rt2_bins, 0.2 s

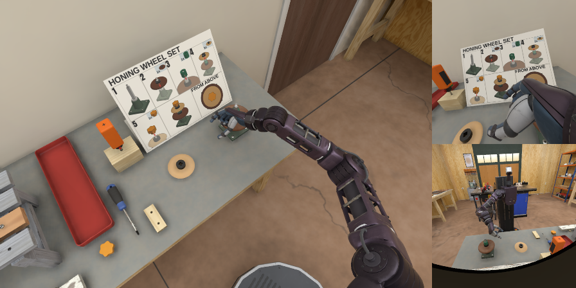R 600 -319 146, 41 68 -60, 85 -52 -1, 38, tips 13 5 105, 13 74 106, 5 37 62, -8 34 56, -17 32 50. Base. Camera 317 49 846, 30 -39 -87, -80 -60 -1

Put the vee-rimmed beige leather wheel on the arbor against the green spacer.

0 136 156 106 128 127 139 135 128 128 128 128 128 128 128 128 128 128 128 128 128 128 128 128 128 128
